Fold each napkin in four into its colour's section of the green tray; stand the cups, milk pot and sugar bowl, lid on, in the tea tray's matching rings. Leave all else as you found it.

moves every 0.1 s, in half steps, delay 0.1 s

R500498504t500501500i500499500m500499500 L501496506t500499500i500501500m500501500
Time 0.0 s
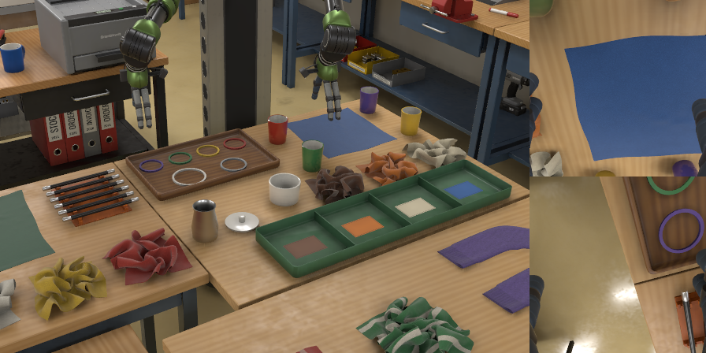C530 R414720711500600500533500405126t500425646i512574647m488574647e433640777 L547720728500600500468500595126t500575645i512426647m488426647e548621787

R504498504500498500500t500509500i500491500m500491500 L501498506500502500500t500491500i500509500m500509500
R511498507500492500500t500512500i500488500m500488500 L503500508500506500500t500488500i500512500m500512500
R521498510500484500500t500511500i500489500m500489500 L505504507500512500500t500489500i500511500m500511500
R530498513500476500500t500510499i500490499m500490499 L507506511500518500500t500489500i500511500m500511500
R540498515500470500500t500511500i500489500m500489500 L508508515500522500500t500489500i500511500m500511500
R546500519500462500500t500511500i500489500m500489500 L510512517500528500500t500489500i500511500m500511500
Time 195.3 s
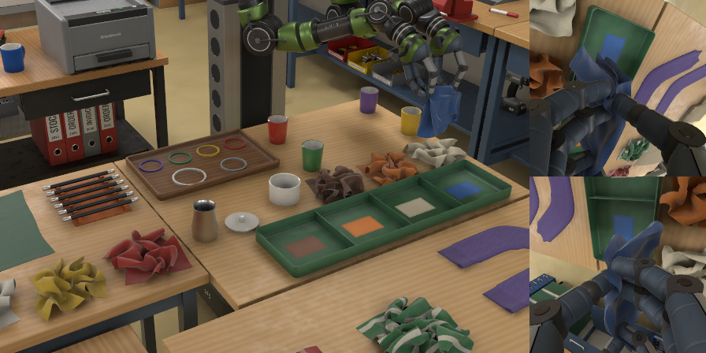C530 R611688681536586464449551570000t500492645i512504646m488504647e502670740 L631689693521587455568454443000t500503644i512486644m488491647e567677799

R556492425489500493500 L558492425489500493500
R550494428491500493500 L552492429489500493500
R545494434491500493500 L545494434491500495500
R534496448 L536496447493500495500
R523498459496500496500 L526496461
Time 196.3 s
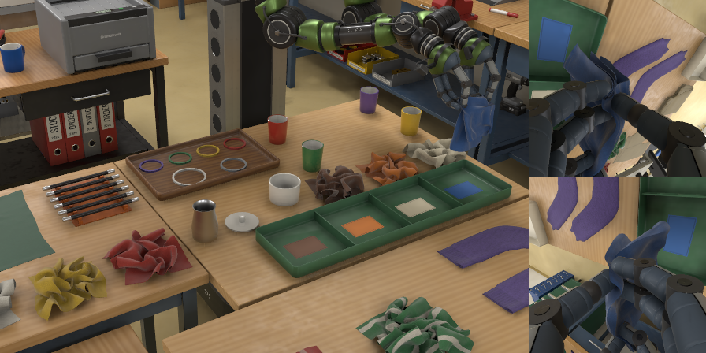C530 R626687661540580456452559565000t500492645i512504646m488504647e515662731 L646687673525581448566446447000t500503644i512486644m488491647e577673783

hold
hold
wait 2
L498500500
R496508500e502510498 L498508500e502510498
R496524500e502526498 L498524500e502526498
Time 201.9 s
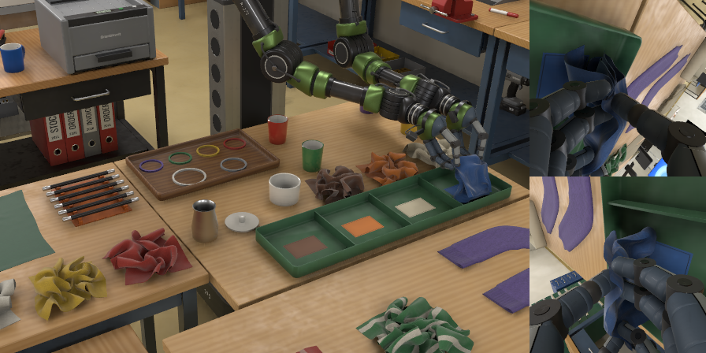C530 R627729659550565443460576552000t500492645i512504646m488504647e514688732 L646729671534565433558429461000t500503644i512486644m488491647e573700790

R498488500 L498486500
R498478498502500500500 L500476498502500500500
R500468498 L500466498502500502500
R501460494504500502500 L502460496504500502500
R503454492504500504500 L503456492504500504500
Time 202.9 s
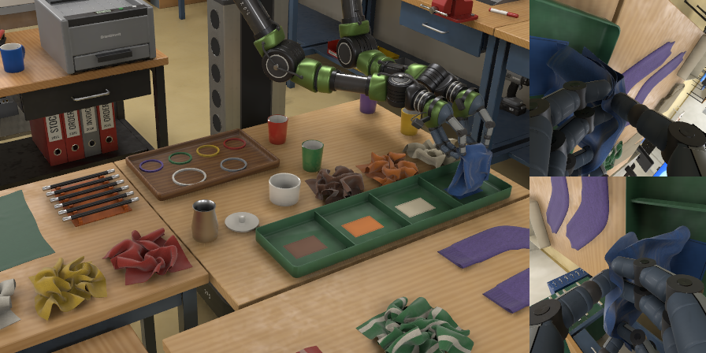C530 R629719656548569445459573555000t500492645i512504646m488504647e515687731 L648719667533569435560432458000t500503644i512486644m488491647e575699786

R520490461504500502500 L522490461504500502500
R523492457504500502500 L523492459504500502500
R521494459 L523494459
R518500466502500502500 L518500466502500502500
R511512475 L513510474
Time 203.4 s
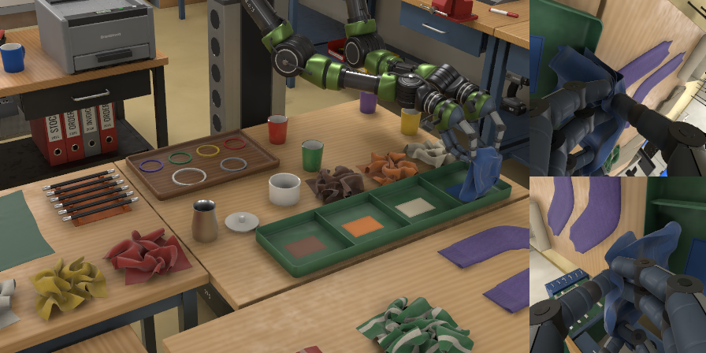C530 R634718648547571447458571557000t500492645i512504646m488504647e522681726 L653718660532571437561434456000t500503644i512486644m488491647e580696778

R506522485498500500500 L509522487498500500500
R500530496498500498500 L502530496496500498500
R493530509496500496500 L495532507496500496500
R486528522 L486530520496500496500
R479526531496500496500 L479526531496500496500
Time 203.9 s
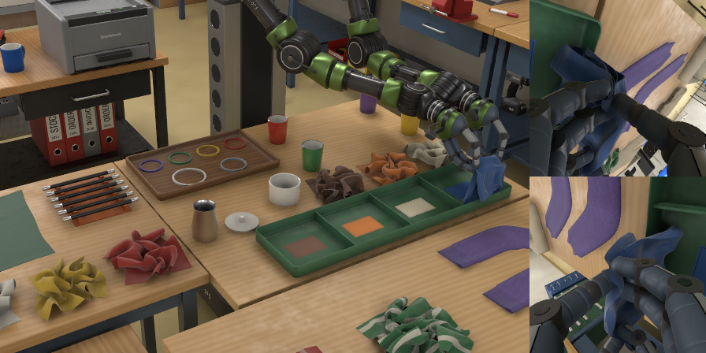C530 R635722646547570447458571556000t500492645i512504646m488504647e525677723 L655722657532570436561433457000t500503644i512486644m488491647e581694775

R474522537496500496500 L476524537
R474522539496500496500 L474522539496500496500
R474522537496500496500 L476522537
R476524535 L476522535496500496500
R478524533496500498500 L478522535
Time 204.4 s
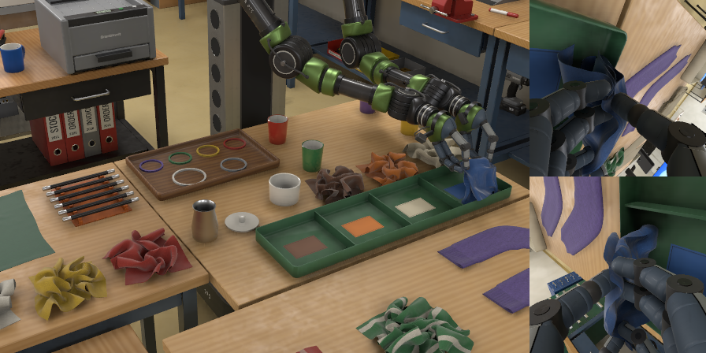C530 R631728652549568445459574554000t500492645i512504646m488504647e520683728 L651728664533568434559431459000t500503644i512486644m488491647e577698782

R478524533496500498500 L478524535496500498500
R478522533496500498500 L480522533496500498500
R478522535496500496500 L478522533496500498500
R478522535 L478522533
R478522533 L478522533498500498500
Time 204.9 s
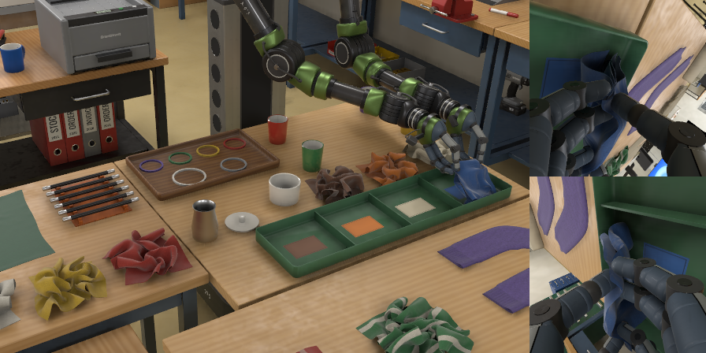C530 R627733659550565443461576552000t500492645i512504646m488504647e515687732 L646733671534565433558429461000t500503644i512486644m488491647e573700789

R479518529498500498500 L481520530
R483516524 L483516526498500498500
R486514520 L486512520
R490510515 L489508513
hold
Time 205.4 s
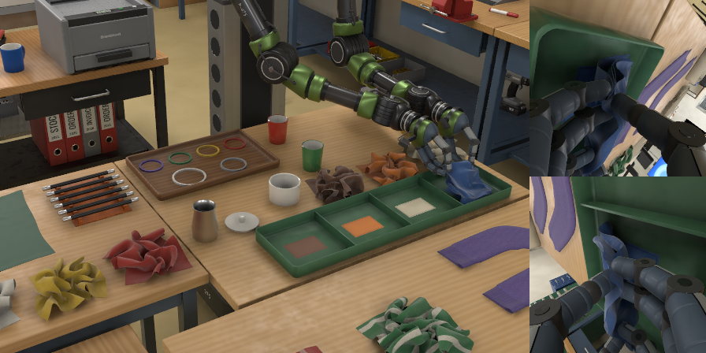C530 R624737664550564442461577551000t500492645i512504646m488504647e511690735 L643737676535564432558428462000t500503644i512486644m488491647e570701795

L496500504
hold
hold
hold
R496498500502500502500 L498500502502500502500
R494500503506500503500 L498500502506500503500
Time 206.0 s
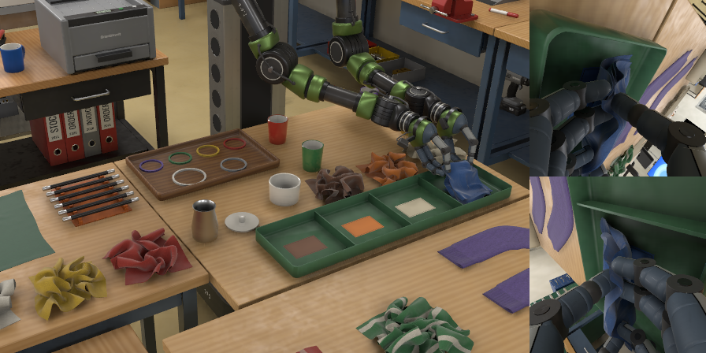C530 R624737665550564442461577551000t500492645i512504646m488504647e511691735 L643737677535564432558428462000t500503644i512486644m488491647e569701795

R495504505511500507500 L496502504511500505500
R495506505515500508500 L496504504515500508500
R495508507517500510500 L495506507517500510500
R495506507520500512500 L495508507520500512500
R495506507520500512500 L493508507520500512500
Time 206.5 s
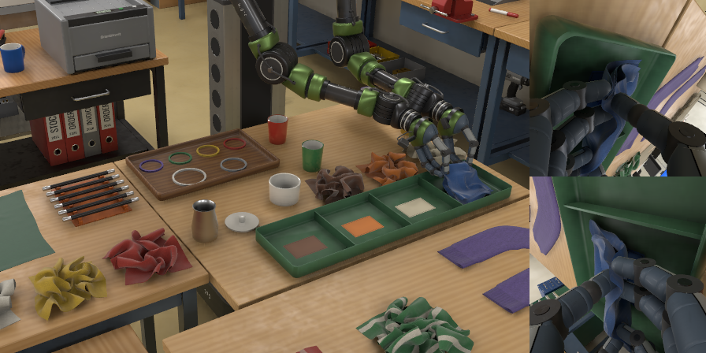C530 R623739666547571448457570557000t500492645i512504646m488504647e511691735 L643739678532571437561434456000t500503644i512486644m488491647e570701795

R495504507515498510500 L493506505517502510500
R496502504511498507500 L494504503
L496502502506500503500
Lt500492496i500501500m500512495
Lt500490495i500502500m500514495
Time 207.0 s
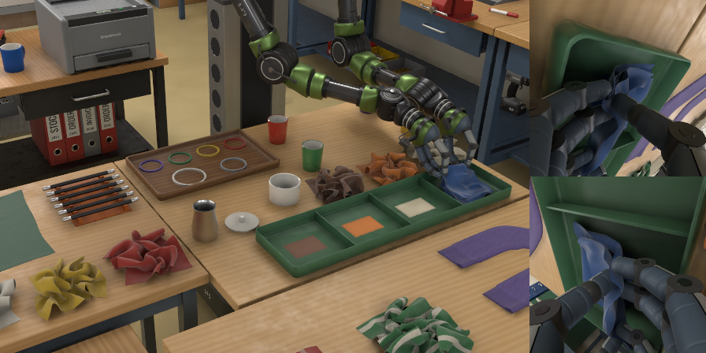C530 R623740667543578455453562563000t500492645i512504646m488504647e511690734 L642740678528578444565442451000t500503644i512486644m488491647e571701793

Lt500488494i500503499m500515494
Lt500487493i500505498m500516493
Lt500486493m500517493
Rt500513494i500491496m500489494 Lt500489494i500504499m500514494
Rt500504497i500500498m500499497 Lt500500499i500501501m500505497
Rt500494500i500509500m500509499 Lt500511501i500498502m500496499
Rt500491501i500512501m500512500 Lt500514501i500497502m500493499
Rt500490502i500512502m500512501 Lt500514502m500491500
Rt500494501i500507501m500507501 Lt500507501i500496502m500494500
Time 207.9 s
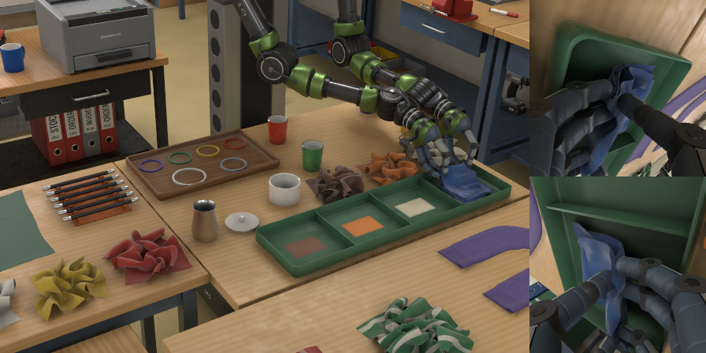C530 R622740667543578455453562563004t500488644i512510646m488509646e511690734 L642740678528578444565442451006t500511644i512487645m488489646e571701793

Rt500498500
Lt500499500i500496502m500500501
Li500496501m500501500
Ri500499500 Li500496501
Ri500499500 Li500496501
Ri500499500
Ri500501500 Li500495501
Ri500501500
hold
R496496504 L496498504
R493494509 L493494509i500495500
R490488515 L490488515
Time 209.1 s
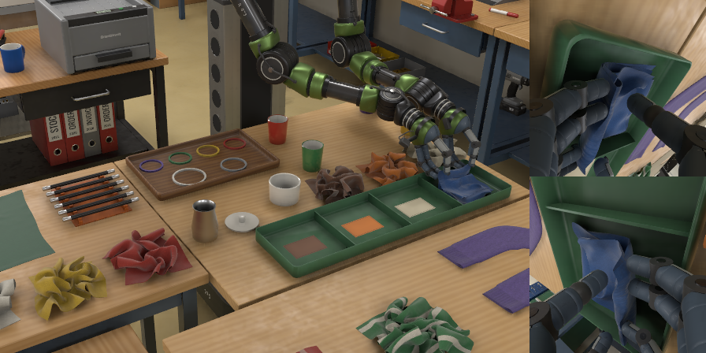C530 R622740667543578455453562563016t500483645i512516647m488516647e511690734 L642740679528578444565442451015t500517645i512484647m488484646e571701793

R486480520 L484480520
R484472522 L484474522500500500500
R484468520502502502500 L486468520502500502500
R488464516506502501500 L488464518504500504500i500501500
R489464513509502505500 L491462513509500505500i500503500
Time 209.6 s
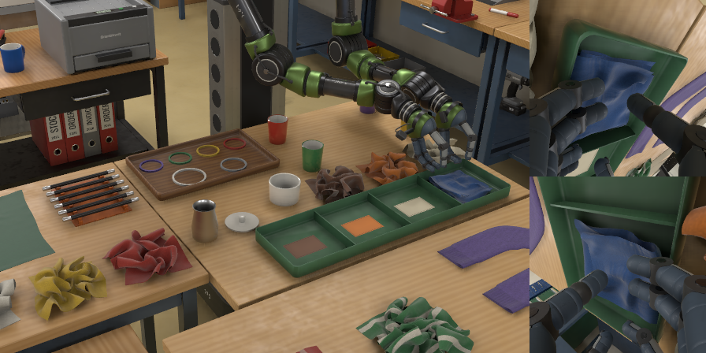C530 R620736671542579455453562563016t500483645i512516647m488516647e508692737 L640736682527579445565443450017t500517645i512480647m488484646e569702796

R491462511511500505500 L491462511511502505500
R493460511511498507500 L493458509511502507500
R495462509509498505500 L493460507509502505500
R495466505507500505500 L495466505509500505500i500501500
R496476502506500503500 L496478502
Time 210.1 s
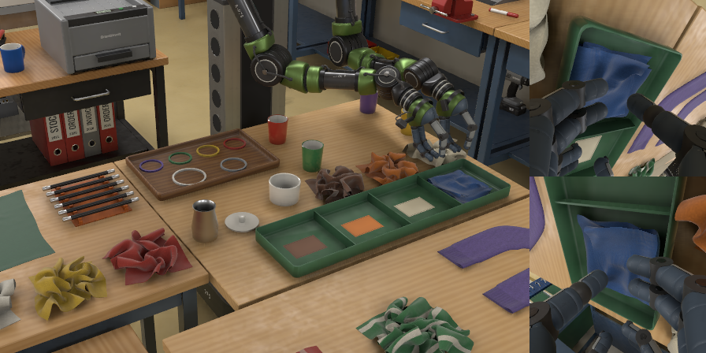C530 R619729673540583460451556567016t500483645i512516647m488516647e507693737 L638729684524583450567448446016t500517645i512483647m488484646e569702796

hold
hold
R498498502500500500500 L498496500
R498498502
hold
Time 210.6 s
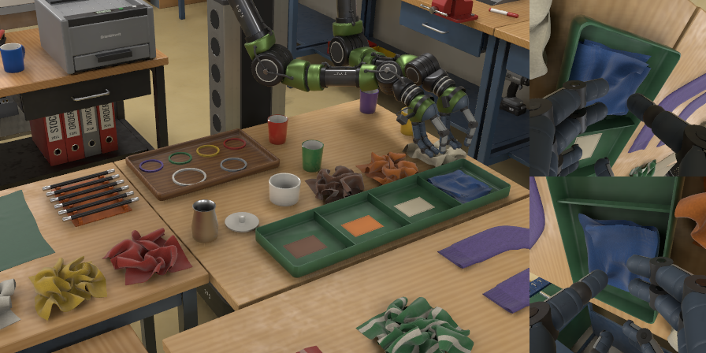C530 R619727673539584462450554568016t500483645i512516647m488516647e508692737 L638727684523585452568450445016t500517645i512484647m488484646e570701795

Rt500499500i500501500m500501500 Lt500501500i500499500m500499500
R492496503502502502500t500494500i500506500m500506500 L493494505502502500500t500509500i500491500m500491500
R485490508504502504500 L485490510506502501500
R472482515511504507500 L472482517511504505500
R456474523515508510500i500502500 L459476525517506506500
R443472531522510514500 L447474532523510509500
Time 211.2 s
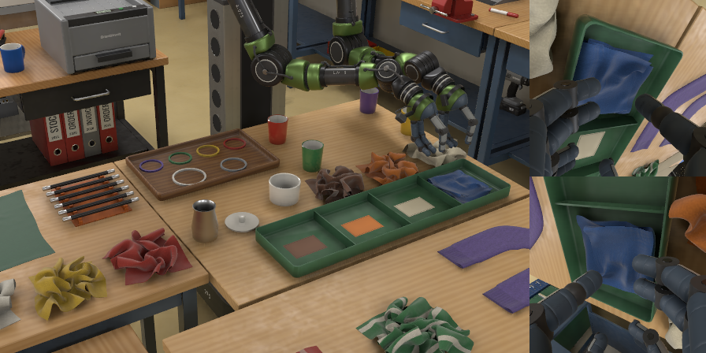C530 R617726674537586463450551570027t500477645i512521647m488521647e507693737 L637726686522586454567452444031t500525645i512476647m488477646e569701795

R430474536526512517500 L436474540527512511500
R422482537526512519500 L430482542529512511500
R413492534526514519500 L425490543529510511500
R409502529526518517500 L422500539527508511500
R404510525526520517500 L420506540526508513500
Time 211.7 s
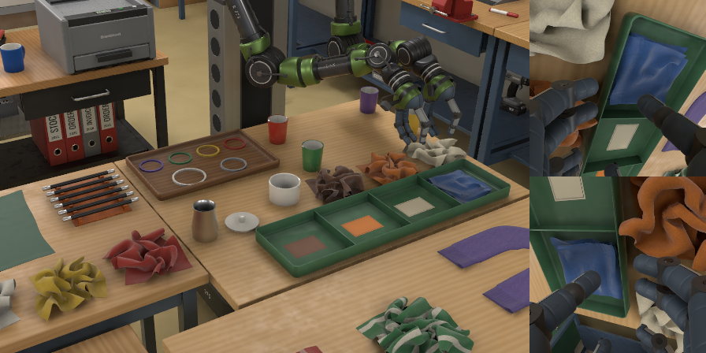C530 R604722681525594475452534581028t500477645i512522647m488522647e502695738 L625722693513594468566467432033t500526645i512475647m488475646e568702796

R404518523524520517500 L420512538526508513500
R406524523524518517500 L422518537526508513500
R414530524522518518500 L428524539525506511500
R423536527522518518500 L432530540525504509500
R435542528518518516500 L442536539523502507500
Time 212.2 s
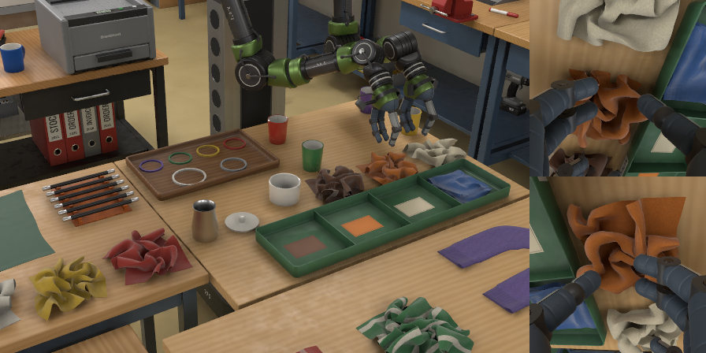C530 R585726686512599489460515591028t500477645i512522647m488522647e495698740 L609725701504599484564485425033t500526645i512475647m488475646e565702798

R447550528516516514500 L450542536521502506500
R461550525512512513500 L461542531517502504500
R470544522509510511500 L473538525512500503500
R482532514 L482526516
R489516509 L489514509504500502500
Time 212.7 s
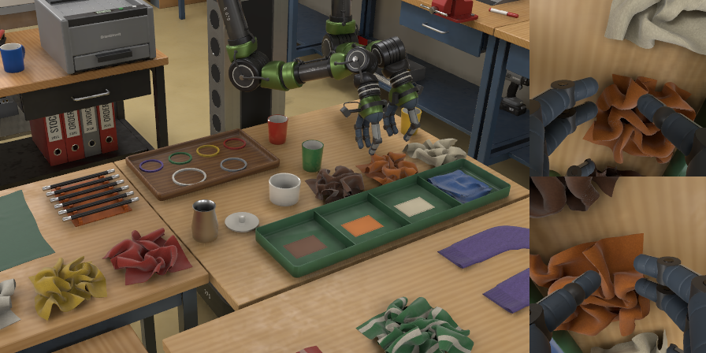C530 R575735691502600499469502595028t500477645i512522647m488522647e491699741 L600733708501600498563498423033t500526645i512475647m488475646e564703802

hold
hold
L498500502
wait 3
R500500500
hold
L498500500
hold
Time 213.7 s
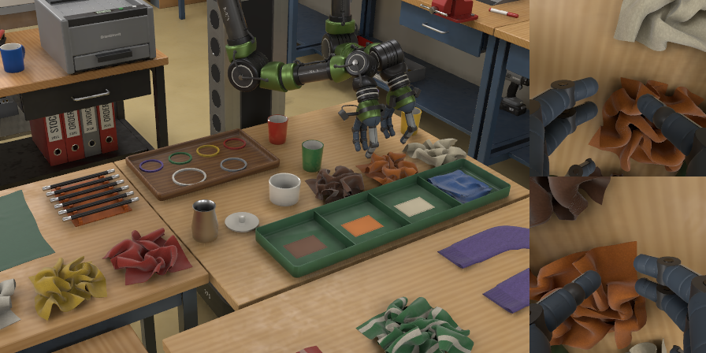C530 R574737692500600500470500596028t500477645i512522647m488522647e491699742 L599735709500600500563500423033t500526645i512475647m488475646e563703803

hold
R500498502
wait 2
R500504500 L500506502500500502500
R500508500 L498514502500500504500
R500516500 L496524502501500508500
R500524500 L494534503499502512500
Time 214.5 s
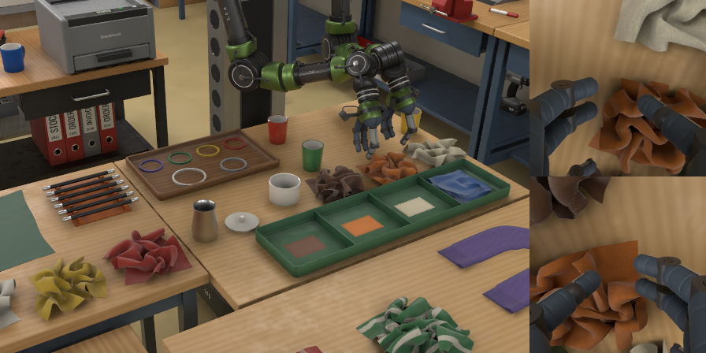C530 R574738692500600500470500596028t500477645i512522647m488522647e491699742 L599736709499600500563501423033t500526645i512475647m488475646e563703803

R502530498 L492540501500502514500
R502534498500500498500 L492542499500502514500
R502536498 L490542497501500512500
R502536500 L489540495499500510500
R502530500 L487534495
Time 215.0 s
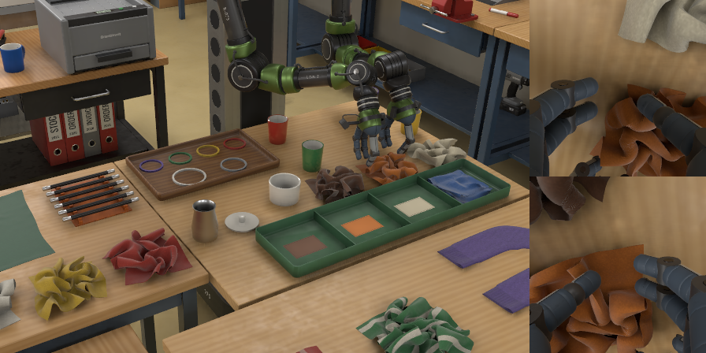C530 R575745691501600500470500595028t500477645i512522647m488522647e490699742 L597744709490599500562507422033t500526645i512475647m488475646e563703803

R502524502 L489526495
R500514502 L492516497
hold
hold
hold
